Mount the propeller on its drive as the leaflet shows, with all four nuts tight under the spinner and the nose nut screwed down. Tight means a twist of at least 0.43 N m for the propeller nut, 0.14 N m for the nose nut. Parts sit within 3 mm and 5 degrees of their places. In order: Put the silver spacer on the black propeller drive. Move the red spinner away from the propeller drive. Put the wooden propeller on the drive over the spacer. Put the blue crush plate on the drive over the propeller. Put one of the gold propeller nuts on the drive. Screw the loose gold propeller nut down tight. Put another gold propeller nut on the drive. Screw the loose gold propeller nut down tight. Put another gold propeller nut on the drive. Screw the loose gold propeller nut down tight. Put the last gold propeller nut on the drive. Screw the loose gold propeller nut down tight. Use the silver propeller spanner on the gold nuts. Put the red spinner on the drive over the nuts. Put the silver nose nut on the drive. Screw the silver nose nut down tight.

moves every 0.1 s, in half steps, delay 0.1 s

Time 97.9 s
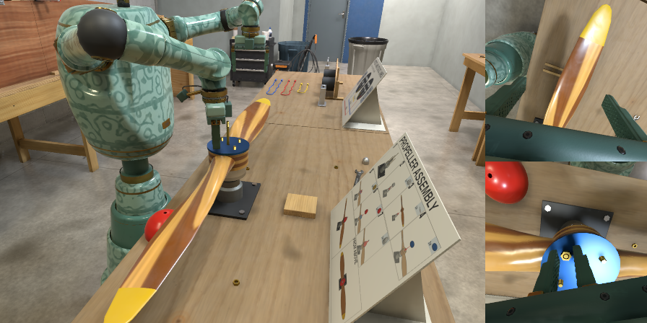C526 R482598471501600500487500599021e435519421 L508570585500600500599500488110e484528652

R498500499500550500486e500502500
R498500499500598500500
R500500500502624501500
R500500500502626501500
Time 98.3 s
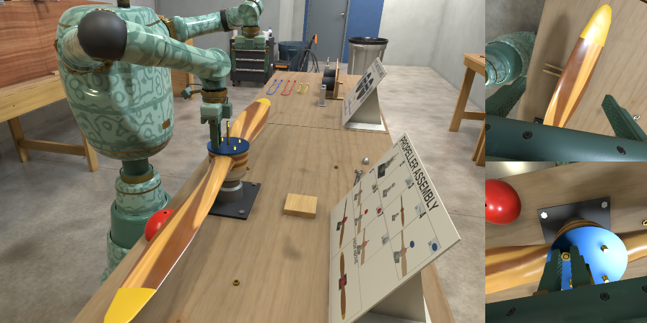C526 R482598471500600500531500595013e435520421 L508570585500600500599500488110e484528652

R498500499500624500500
R498500499500624500500
R498500499500626500500
R498500499500626500500e499512497
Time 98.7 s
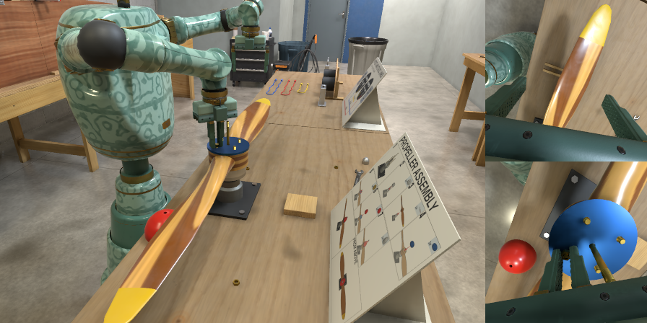C526 R482598471500600500594500535012e435524419 L508570585500600500599500488110e484528652

R498500499500624500500
R498502499500622500500
R498500499500626500500
R497500501500626500500
